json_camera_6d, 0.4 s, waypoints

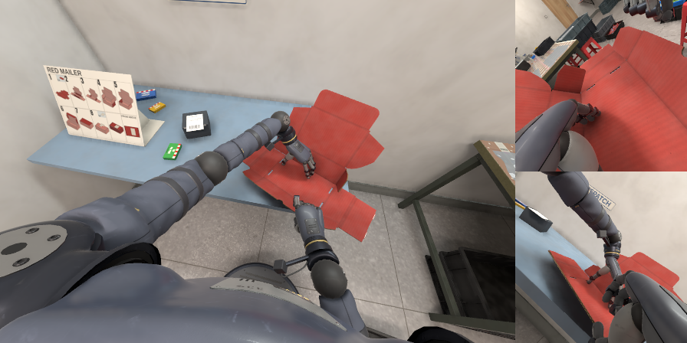R 125 133 570, -5 2 100, -6 -100 1, 19, tips 17 23 106, 17 70 108, 6 44 74, -10 40 66, -22 39 60. L 164 -9 730, 3 59 81, -83 -44 35, 96, tips 15 13 122, 21 -106 124, 4 -106 125, -12 -107 121, -28 -105 102. Base. Camera 1406, 0 -58 -82
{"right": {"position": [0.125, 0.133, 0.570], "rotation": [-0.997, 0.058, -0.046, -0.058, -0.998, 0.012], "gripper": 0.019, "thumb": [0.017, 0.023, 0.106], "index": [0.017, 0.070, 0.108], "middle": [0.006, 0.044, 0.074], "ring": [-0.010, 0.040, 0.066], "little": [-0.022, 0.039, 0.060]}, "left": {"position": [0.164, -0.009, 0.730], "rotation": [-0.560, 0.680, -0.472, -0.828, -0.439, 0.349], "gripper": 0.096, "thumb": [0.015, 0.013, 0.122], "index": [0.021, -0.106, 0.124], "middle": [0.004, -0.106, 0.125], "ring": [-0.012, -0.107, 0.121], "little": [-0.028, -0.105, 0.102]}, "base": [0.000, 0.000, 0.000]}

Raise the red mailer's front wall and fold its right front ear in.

{"right": {"position": [0.125, 0.135, 0.578], "rotation": [-0.997, 0.057, -0.047, -0.058, -0.998, 0.014], "gripper": 0.019, "thumb": [0.017, 0.023, 0.107], "index": [0.017, 0.071, 0.108], "middle": [0.006, 0.044, 0.074], "ring": [-0.010, 0.040, 0.066], "little": [-0.021, 0.039, 0.060]}, "left": {"position": [0.163, -0.003, 0.738], "rotation": [-0.556, 0.677, -0.482, -0.831, -0.437, 0.344], "gripper": 0.089, "thumb": [0.014, 0.008, 0.123], "index": [0.021, -0.106, 0.124], "middle": [0.002, -0.102, 0.126], "ring": [-0.013, -0.107, 0.121], "little": [-0.028, -0.105, 0.102]}, "base": [0.000, 0.000, 0.000]}
